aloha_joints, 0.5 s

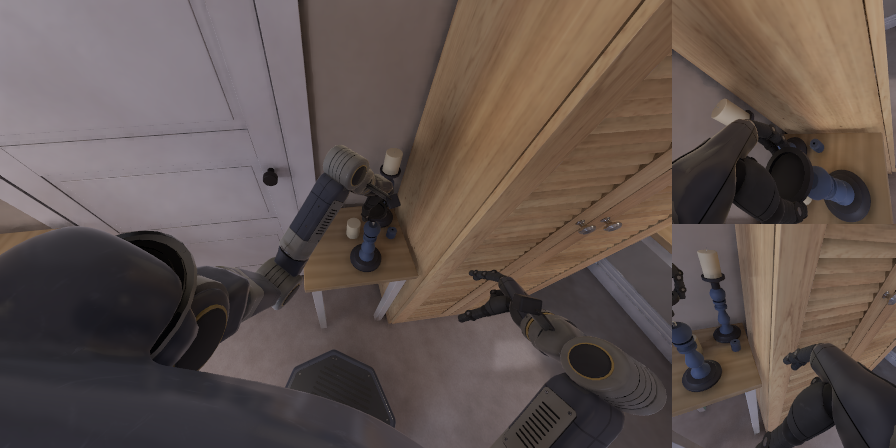R joints -4 -7 26 131 33 -88 10, 381 -188 984, 9 49 -87, 98 -18 0, 96, tips 15 -12 123, 23 106 124, 6 106 125, -10 40 66, -22 39 60. L joints 5 33 -21 101 15 -94 0, 522 85 1010, 1 0 -100, -92 39 -1, 65, tips 15 -4 124, 24 -84 126, 6 -85 125, -10 -42 56, -22 -41 51. Torso joints 643. Base. Camera 100 28 1495, 55 23 -80, 39 -92 0
[0.089, 0.583, -0.366, 1.766, 0.266, -1.646, -0.004, 0.68, 0.015, -0.004, 0.124, 0.024, -0.084, 0.126, 0.006, -0.085, 0.125, -0.010, -0.042, 0.056, -0.022, -0.041, 0.051, -0.079, -0.117, 0.456, 2.290, 0.574, -1.535, 0.173, 1.00, 0.015, -0.012, 0.123, 0.023, 0.106, 0.124, 0.006, 0.106, 0.125, -0.010, 0.040, 0.066, -0.022, 0.039, 0.060, 0.643, 0.000, 0.000, 0.000]

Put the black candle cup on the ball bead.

[0.089, 0.577, -0.366, 1.762, 0.265, -1.640, -0.006, 0.53, 0.017, -0.023, 0.123, 0.024, -0.076, 0.125, 0.006, -0.076, 0.124, -0.010, -0.043, 0.056, -0.022, -0.041, 0.051, -0.078, -0.118, 0.456, 2.290, 0.574, -1.534, 0.173, 1.00, 0.015, -0.012, 0.123, 0.023, 0.106, 0.124, 0.006, 0.106, 0.125, -0.010, 0.040, 0.067, -0.021, 0.039, 0.060, 0.643, 0.000, 0.000, 0.000]
